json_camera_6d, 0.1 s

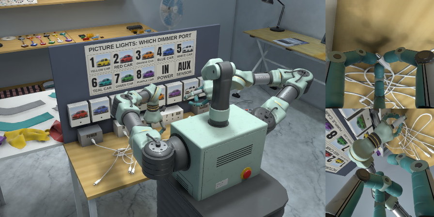R 123 -48 1510, -84 32 45, -3 79 -62, 35, tips 0 28 103, 21 12 147, -21 12 147. L -49 136 1668, 0 88 47, 99 6 -12, 13, tips 0 16 133, 11 -8 131, -11 -7 131. Base. Camera 924, 0 -88 -47
{"right": {"position": [0.123, -0.048, 1.510], "rotation": [0.546, 0.529, 0.650, -0.029, 0.787, -0.616], "gripper": 0.035, "thumb": [0.000, 0.028, 0.103], "index": [0.021, 0.012, 0.147], "middle": [-0.021, 0.012, 0.147]}, "left": {"position": [-0.049, 0.136, 1.668], "rotation": [0.131, -0.463, 0.876, 0.991, 0.063, -0.115], "gripper": 0.013, "thumb": [0.000, 0.016, 0.133], "index": [0.011, -0.008, 0.131], "middle": [-0.011, -0.007, 0.131]}, "base": [0.000, 0.000, 0.000]}

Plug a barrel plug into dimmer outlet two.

{"right": {"position": [0.123, -0.048, 1.509], "rotation": [0.546, 0.529, 0.650, -0.029, 0.787, -0.616], "gripper": 0.035, "thumb": [0.000, 0.028, 0.103], "index": [0.021, 0.012, 0.147], "middle": [-0.022, 0.012, 0.147]}, "left": {"position": [-0.048, 0.136, 1.668], "rotation": [0.131, -0.463, 0.877, 0.991, 0.063, -0.115], "gripper": 0.000, "thumb": [0.000, 0.014, 0.131], "index": [0.010, -0.006, 0.130], "middle": [-0.010, -0.005, 0.130]}, "base": [0.000, 0.000, 0.000]}
